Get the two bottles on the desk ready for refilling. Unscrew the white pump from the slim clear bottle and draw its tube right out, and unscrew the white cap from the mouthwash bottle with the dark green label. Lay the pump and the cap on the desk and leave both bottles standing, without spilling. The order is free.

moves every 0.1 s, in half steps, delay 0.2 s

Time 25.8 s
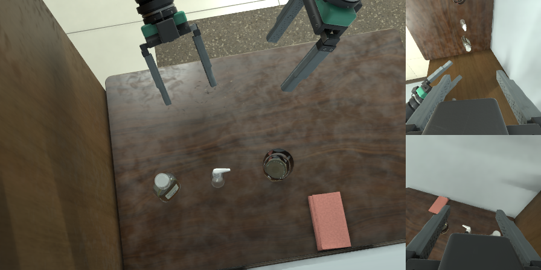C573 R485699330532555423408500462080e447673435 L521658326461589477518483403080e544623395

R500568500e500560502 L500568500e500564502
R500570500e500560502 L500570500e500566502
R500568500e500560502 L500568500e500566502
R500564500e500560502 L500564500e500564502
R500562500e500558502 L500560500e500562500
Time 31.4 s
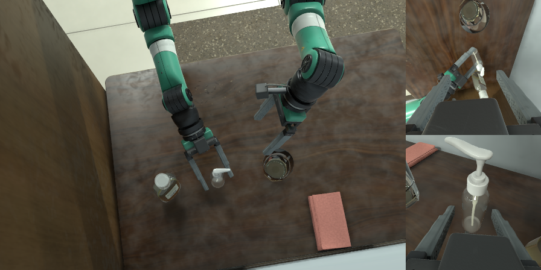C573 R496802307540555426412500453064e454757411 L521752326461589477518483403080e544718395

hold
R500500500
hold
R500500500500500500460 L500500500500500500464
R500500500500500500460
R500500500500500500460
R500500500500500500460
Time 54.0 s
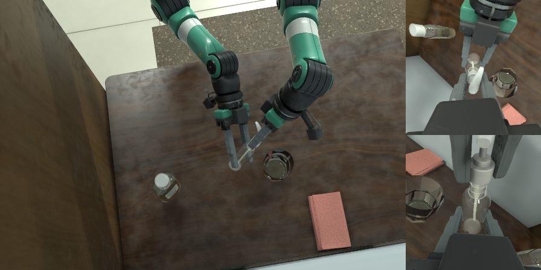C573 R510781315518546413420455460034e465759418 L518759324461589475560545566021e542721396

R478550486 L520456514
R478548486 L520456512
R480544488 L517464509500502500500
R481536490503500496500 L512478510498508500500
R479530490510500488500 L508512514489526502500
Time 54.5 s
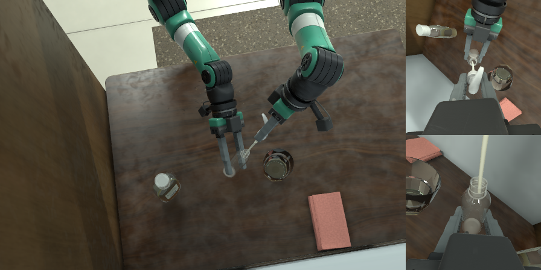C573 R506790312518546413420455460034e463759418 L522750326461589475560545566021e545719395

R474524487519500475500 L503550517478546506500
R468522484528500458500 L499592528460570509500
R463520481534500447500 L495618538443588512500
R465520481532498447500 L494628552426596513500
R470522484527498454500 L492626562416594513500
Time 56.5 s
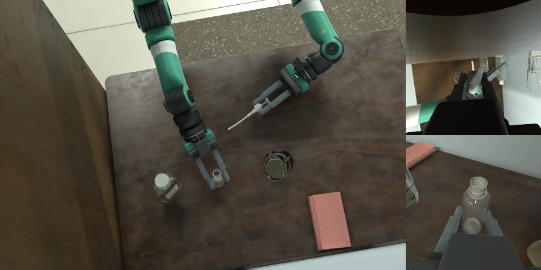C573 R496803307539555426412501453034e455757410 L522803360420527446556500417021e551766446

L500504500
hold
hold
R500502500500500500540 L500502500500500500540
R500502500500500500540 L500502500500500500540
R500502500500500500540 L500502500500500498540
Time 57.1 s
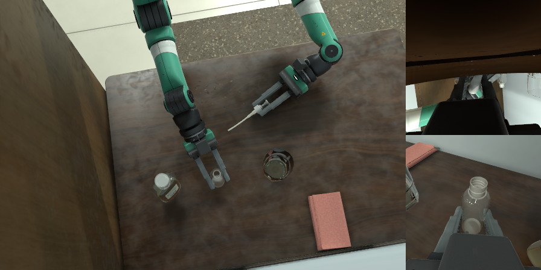C573 R496803307539555426412501453034e455757410 L522805360420527446556500417021e551766445

R500500500500500500540 L500500500500500498540
L500500500500500498537
hold
hold
hold
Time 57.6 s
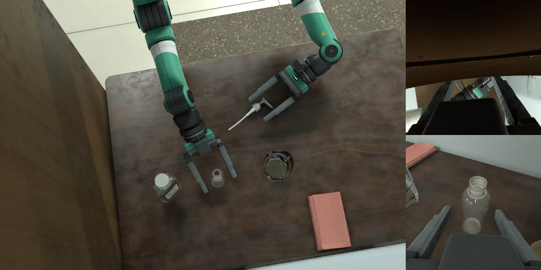C573 R496803307539555426412501453080e455757410 L522805360421527446556499417061e551766445

hold
hold
R498500502
R495498507
R488494520 L500494500
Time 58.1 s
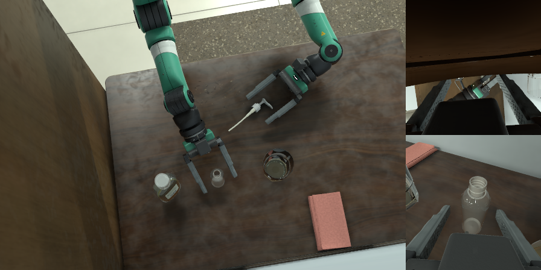C573 R496803307539555426412501453080e455757410 L522805360421528446556499417080e551766445

R481490535 L500482500
R470488549500502500500 L500462500
R460486560500506500500 L498438500
R445486563502514502500 L493426493494508491500
R432486558502526502500 L485428483484520475500
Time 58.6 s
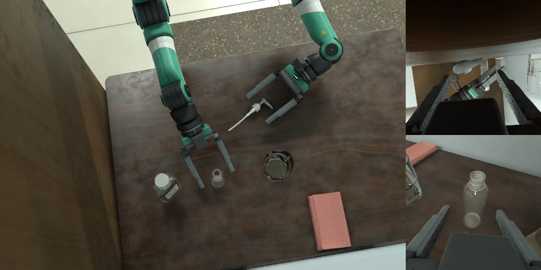C573 R494802311539555426411501454080e453760415 L523803360421528446556499417080e550767446

R416482547499540504500 L474440467468540453500
R400472536495554503500 L465456449452560432500
R393458529488562500500 L455462437438578417500
R396446525482562497500 L452460430431588410500
R411444520480554496500 L450448430429594411500
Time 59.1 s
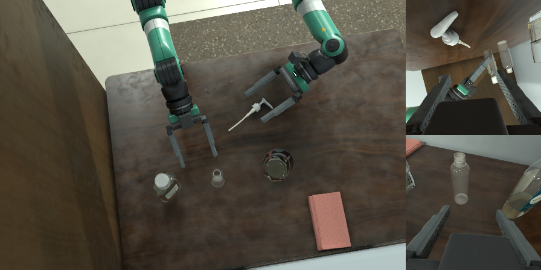C573 R481798323524556421404499471080e449767430 L519790356419537455539477411080e551765440

R434452516482540497500 L450434430429598413500
R457466510486526497500 L447416433430602416500
R477482504492514499500 L447398437432604418500
L445386447437602423500
L447378455442598430500
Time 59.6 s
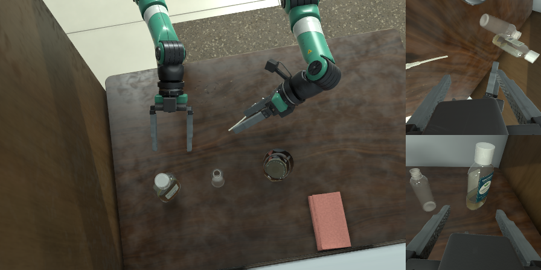C573 R464789327496546411400500505080e447769439 L508778341432571481450436442080e545743409

L455388469454582442500
L467412482467560457500
L479442490480538474500
hold
hold
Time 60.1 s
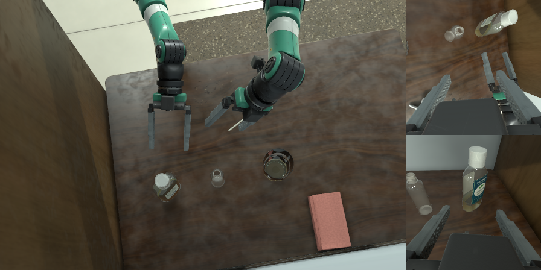C573 R463788327494545411400500507080e447769439 L499757334456589486410456505080e533722397

hold
hold
R500506490500504500500
R499512475500510500500
R499524449502520500500
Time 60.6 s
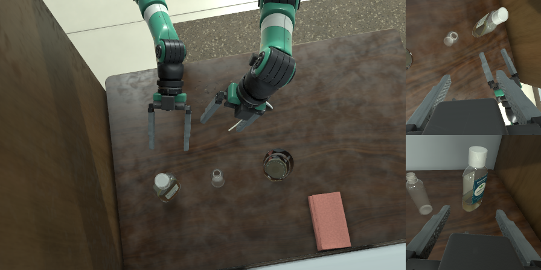C573 R463788328494545411400500507080e447769439 L498754334458590486409460512080e532721397

R499530429502530500500
R500536414500534500500
R500534413500534500500
R499530418498530500500
R495524428500524500500
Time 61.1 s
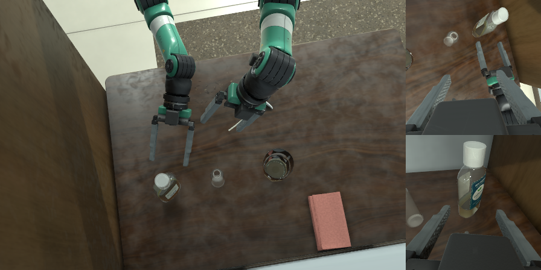C573 R462794316480546413403500523080e454764424 L498754333458590486409459512080e532721397

R493520440
R489516449
R489512463
R490508476
R496504487
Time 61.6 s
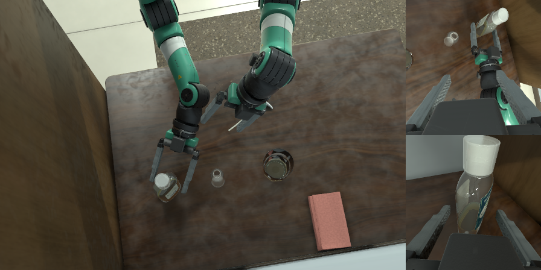C573 R461798303469545416406500535080e459756410 L498754333458590486409459512080e532721397

hold
hold
hold
hold
R500500500500500500460 L500500500500500500474
R500500500500500500460
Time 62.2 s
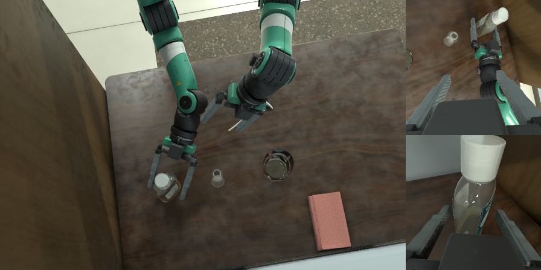C573 R460799300469546417406500535080e460753407 L498754333458590486409459512080e532721397

R500500500500500500460
R500500500500500500460
R500500500500500500460
R500500500500500500490
R500496500500500500490
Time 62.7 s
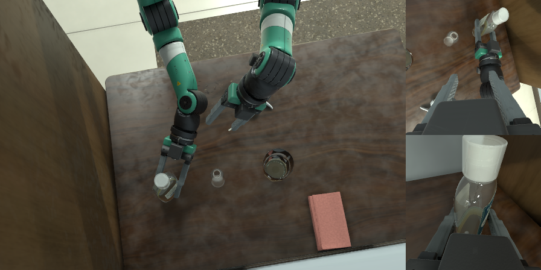C573 R460799300469546417406500535048e460753407 L498754333458590486409459512054e532721397

R500490500500500500490 L504500501
R504480503500498502500 L506500503
R509470508501490504500 L507500503
R523464521502476513500 L506500503
R538464536502458521500
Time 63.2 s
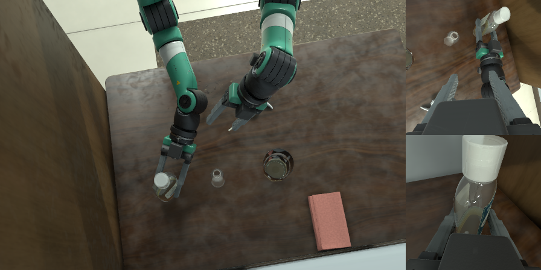C573 R460797300469546417406499534048e459754407 L498754334458590486409459512054e532721397

R554468551503442529500
R564474561504430533500
R569478566503424537500
R571482568503422537500
R572484571501422537500
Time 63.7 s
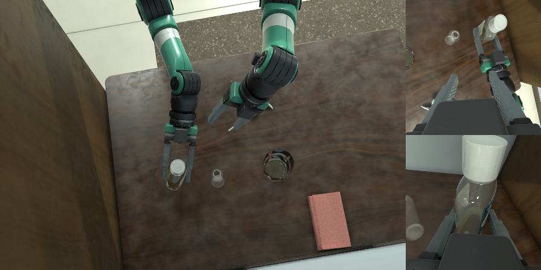C573 R469791309490546412401483502048e455762419 L499754334458590486409459512054e532722397

R570486570501424537500
R563488563500432533500
R550492550501448525500
R533494533501464516500
hold
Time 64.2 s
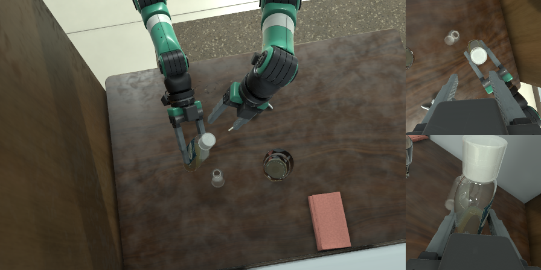C573 R483788322523549416419461456048e450767430 L499754334458590486409459512054e532721397

R507498505
hold
R502500500
hold
R500500500 L500500500498500500500
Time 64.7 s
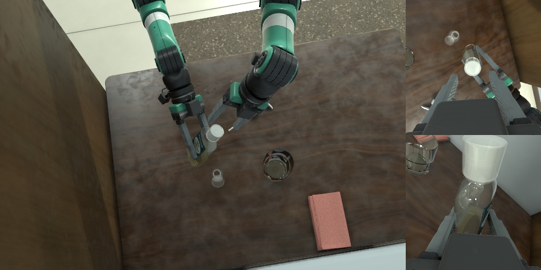C573 R486788325530551419427457446048e449767432 L499754334458590486409459512054e532722397

R498504498500496500500 L496504497
R499506496502490500500 L493512497494500497500
R498510491502482502500 L487526492493498497500
R496512489504474503500 L482538488489498494500
R496510489502474502500 L476548485491498496500
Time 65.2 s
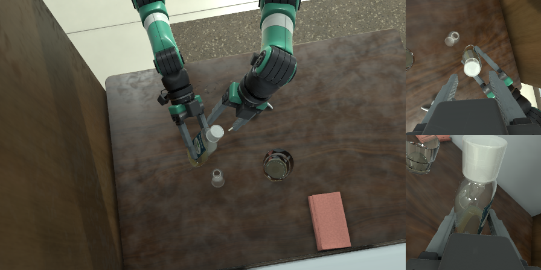C573 R486789324533552421430458443048e449767431 L498756333459590484409461512054e532723397

R496506491502478500500 L474552485493498497500
L476550487
R498500498500494500500 L481544490
L485532493
L491522496
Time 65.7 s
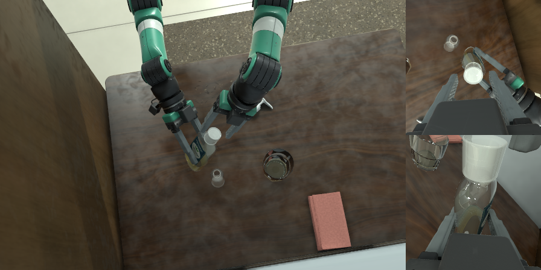C573 R485790323543553427438458434048e447766427 L494764331461590479408463513054e529727399

hold
hold
hold
hold
R500500500 L500500498500500500460
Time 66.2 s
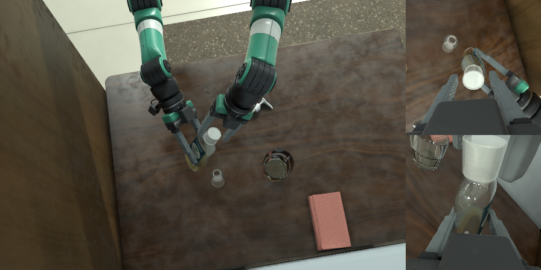C573 R485790323543553427438458434048e447766427 L492768331461590479408463513054e528727400

L500500498500500500460
L500500498500500500460
L500500500500500500462
hold
hold
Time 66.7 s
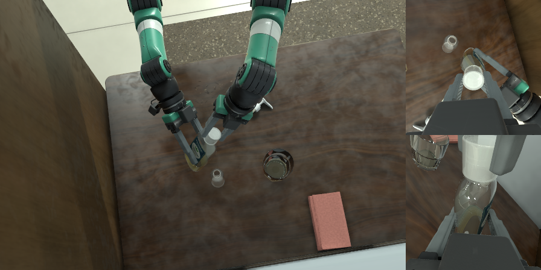C573 R485790323543553427438458434048e447766427 L492768330461590479408463513034e528727400

L500500500502496502500
L500498500509480506500
L500498500518456512500
L500496500533424518500
R500500498500502500490 L498498502544398527500
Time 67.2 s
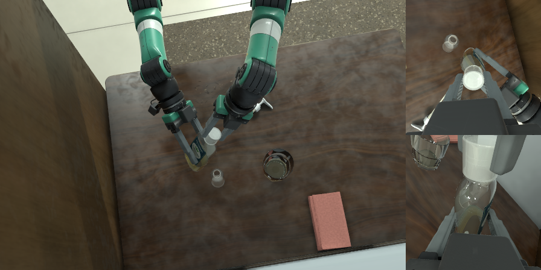C573 R485790323543553427439457434046e447766427 L492768330461590479408461504034e528727400

R500500498496508497490 L497498504551382532500
R501500496494516497490 L497498504555374535500
R501500496491522494490 L498498502556370535500
R499500496491526494490 L498498502558370537500
R499500496489526494500 L498496502556372535500
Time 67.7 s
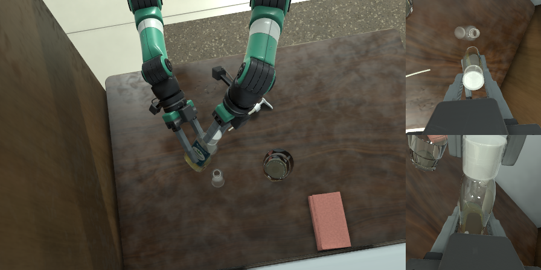C573 R485790323541551424436457437040e447766428 L493768330462590478435458437034e528727400

R499500496491524494500 L498496502556372535500
R499500496491524494500 L497496504556372535500
R498500498491524494500 L497498504556372535500
R498500498491524494500 L497498504556372535500
R499500496491524494500 L499498504556372535500
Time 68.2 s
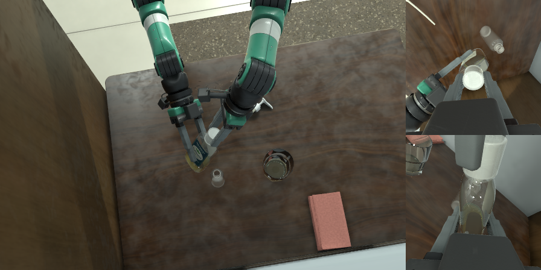C573 R485790322528543414424456453040e448768433 L492768330462590479528489405034e528727400

R499498496489524496500 L500496502556372535500
R497498495489524496500 L500496502556374535500
R499500496489524494500 L499498504556374535500
R499500496489522494500 L499498504558374535500
R499500496489522494500 L499496504558372535500
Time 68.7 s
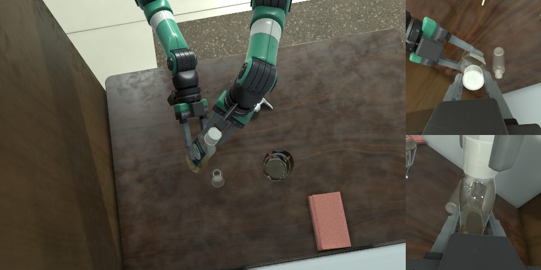C573 R484790322516537408416456468040e450768435 L493767330461590478585526455034e528727400

R496500497491524494500 L499496504558372535500
R496498497491524494500 L499496504558372535500
R496498497489524494500 L497496504558374535500
R497500495489524494500 L499498504558374535500
R497500495489524494500 L500498502559374533500
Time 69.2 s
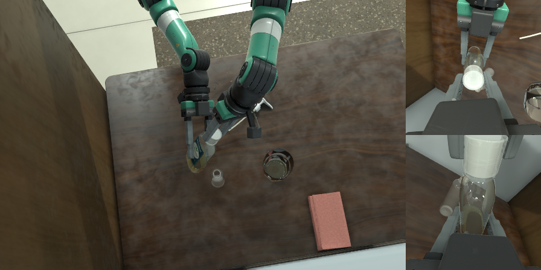C573 R483789322501529404411457486040e453767434 L493767330461589478571545555034e528728400

R497498495489524494500 L500496502558374535500
R496498497491524494500 L499496504558374535500
R496498497489524494500 L499496504558372535500
R496498497491522494500 L499496504559372533500
R498500498493516495500 L501496504559372533500
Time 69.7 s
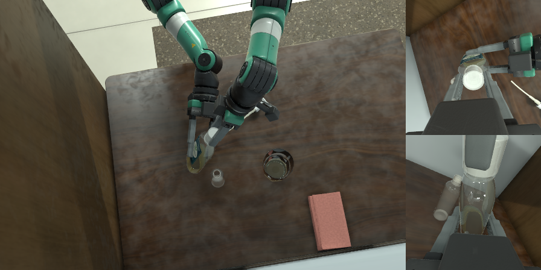C573 R483789322486522404408460504040e457766431 L493767330461589477491521597034e528728400

L503492505557376533500
R498500498 L503490505551392530500
L503490507542412524500
R496502497500502500500 L503490505529442518500
R496504497
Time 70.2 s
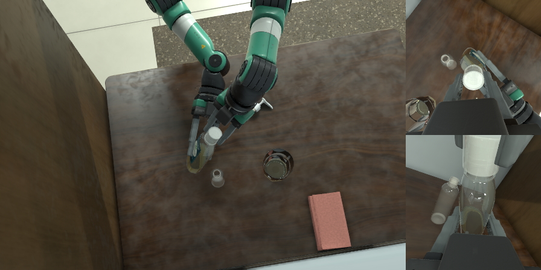C573 R483789322480519404408462512040e460765429 L493766330461589477426485566034e528728400

hold
hold
hold
hold
L502496502
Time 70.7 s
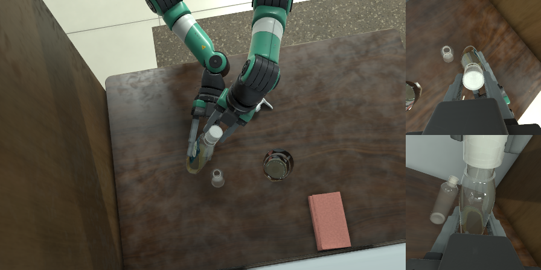C573 R483789322479519404408462512040e460764429 L493765331460589479416474548034e529727400

L506490503500502498500
R498502500 L509480506498504498500
R498504498 L513470508498506498500
L517464509496506497500
R498504498 L519464510498506500500
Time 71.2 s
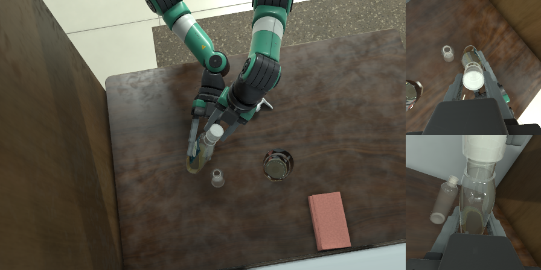C573 R482789322479519404408462512040e460764429 L494763331461589478417476550034e529727400

R493500495503502496500 L523474506
R484496487503504493500 L532492504502500498500
R467486467508512481500 L557520502507492497500
R450482450511518472500 L583546501509486498500
R433484433515524462500 L611568507513480498500
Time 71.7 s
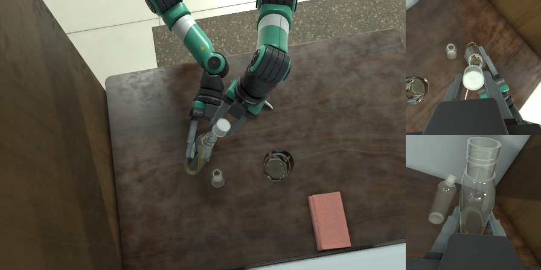C573 R481789320478521405407464513040e460764428 L499758333461590479418476552034e531727399

R425496425516528456500 L626580511514476499500
R423512424516528456500 L633584519517474497500
R428528429516526458500 L634586525519472497500
R443540445513522466500 L632588535518472499500
R457548459511516474500 L630588543518472499500
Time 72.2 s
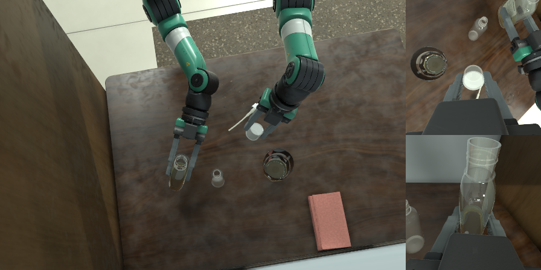C573 R466789306470538413405490528040e460759415 L524774334465592482410473535034e544733402

R476546477507510485500 L625588550518472501500
R488542490 L614588552516474501500
R496530497 L590588543512480500500
R500520500 L563588534510486500500
L535582521506492499500
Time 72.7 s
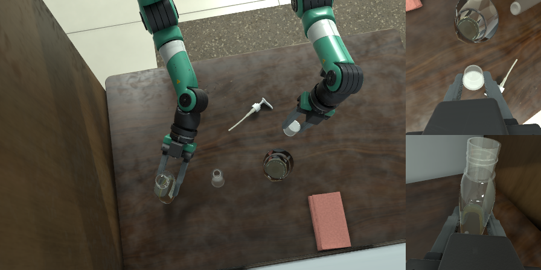C573 R460797301469546417406500535040e459754408 L546790342467594487406469516034e553739407

L518572512
L507556503
R500502500 L502540500
L500526500
L500514500
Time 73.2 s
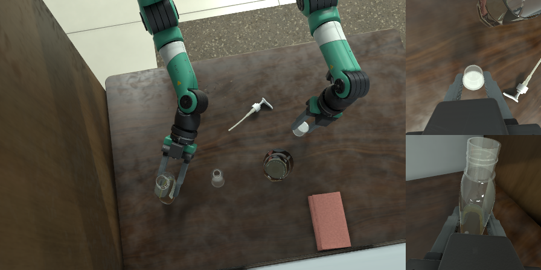C573 R460799301469546417406500535040e460753407 L552804345468594489406469511034e557741410

L500508500
hold
hold
hold
R500502500498500500540 L500502500500500500520
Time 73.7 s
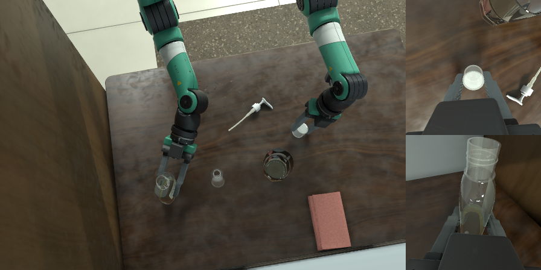C573 R460799301469546417406500535040e460753407 L552807345468594489405469511034e557741410

hold
hold
hold
hold
hold
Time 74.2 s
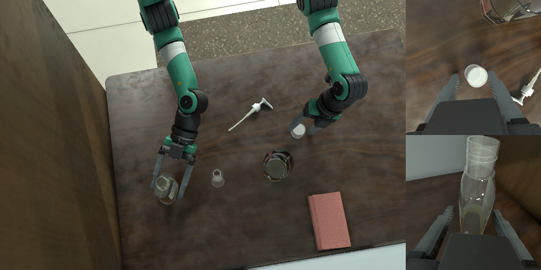C573 R460799301469546417406500535073e460753407 L552807345468594489405469511054e557741410

R500500502
R504498509498500500500 L500498500
R508496522494500501500 L502494500
R518490546487500504500 L504480501
R522482567482500507500 L508462501
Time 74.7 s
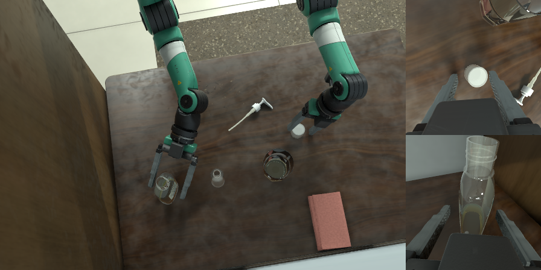C573 R461799302469545416406500535080e460755408 L552807345468594489405469511054e557741410

R519482583482498507500 L510436502498504500500
R508484585489496506500 L512416502496508499500
R491490580502490502500 L513404505496512499500
R481490570514480499500 L513404507496514499500
R482478564519468497500 L511422506496512499500
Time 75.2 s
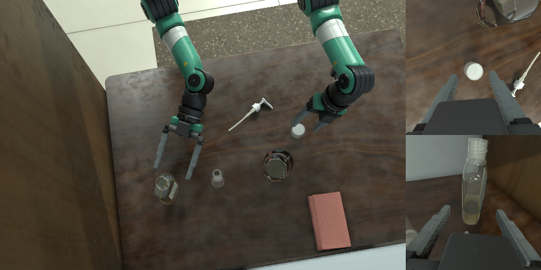C573 R464796316469537412406500533080e457764424 L554794346468594488406470514054e558741410

R494464556517458495500 L507444505498510500500
R502458545509460496500 L503468505
R508460532502470498500
R507472518498482500500
hold
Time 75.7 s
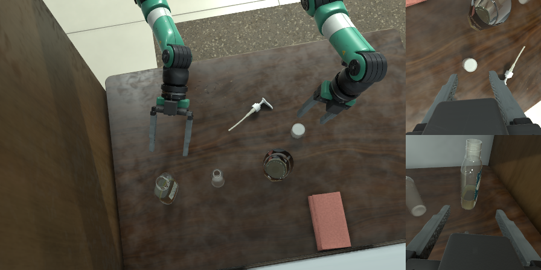C573 R462790327491546412401500510080e447769438 L556783347468594488407470520054e559739409

hold
hold
hold
hold
hold
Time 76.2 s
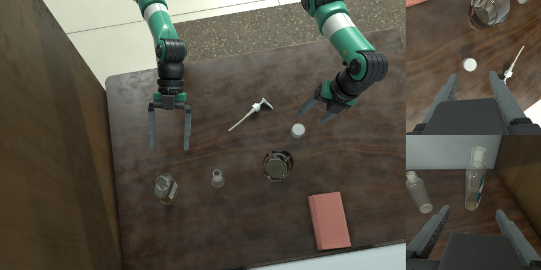C573 R463789328494545411400500507080e447769440 L556783347468594489407470521054e559739409

hold
hold
hold
hold
hold
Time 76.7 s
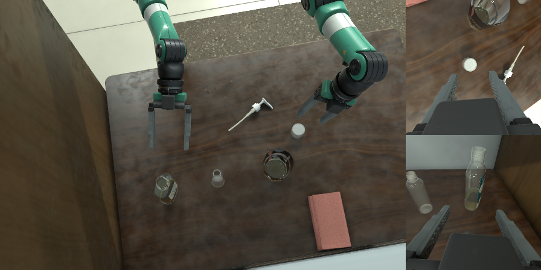C573 R463789328494545411400500507080e447769440 L556783347468594489407470520054e559739409

done
